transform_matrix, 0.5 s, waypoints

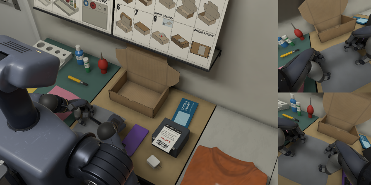R 384 28 15, 0 36 -93, 100 0 0, 29, tips 15 16 125, 15 78 126, 6 44 74, -10 40 66, -21 39 60. L 386 141 15, 0 -36 -93, -100 0 0, 29, tips 15 -16 124, 15 -77 125, 6 -43 75, -10 -40 66, -22 -39 60. Base. Camera -189 -482 1135, 56 34 -76, 50 -87 -2
right matrix: 0.000 1.000 -0.001 0.384 0.935 0.001 0.356 0.028 0.356 -0.001 -0.935 0.015; gripper: 0.029; thumb: 0.015 0.016 0.125; index: 0.015 0.078 0.126; middle: 0.006 0.044 0.074; ring: -0.010 0.040 0.066; little: -0.021 0.039 0.060
left matrix: -0.001 -1.000 -0.001 0.386 -0.933 0.001 -0.360 0.141 0.360 0.001 -0.933 0.015; gripper: 0.029; thumb: 0.015 -0.016 0.124; index: 0.015 -0.077 0.125; middle: 0.006 -0.043 0.075; ring: -0.010 -0.040 0.066; little: -0.022 -0.039 0.060
base: 0.000 0.000 0.000

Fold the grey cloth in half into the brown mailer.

right matrix: 0.000 1.000 0.000 0.384 0.934 0.001 0.356 0.029 0.356 0.000 -0.934 0.012; thumb: 0.015 0.017 0.123; index: 0.015 0.077 0.126; little: -0.022 0.039 0.059
left matrix: -0.001 -1.000 0.000 0.385 -0.933 0.001 -0.360 0.139 0.360 0.000 -0.933 0.012; gripper: 0.025; thumb: 0.015 -0.020 0.124; index: 0.015 -0.074 0.125; little: -0.021 -0.039 0.059
